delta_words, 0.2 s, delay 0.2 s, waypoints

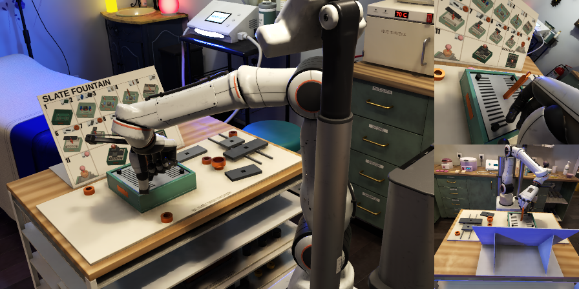R -216 664 1139, -1 100 4, 11 -4 99, 17, tips 23 37 156, 25 90 156, 9 61 105, -14 58 93, -31 56 83. Base. Camera 740, -2 43 90, 100 5 0

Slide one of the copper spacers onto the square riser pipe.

R right 42 up 11 away 20 tipright 1 close 5t501506499i500499500m500500500r500499500l501499501 B500500499
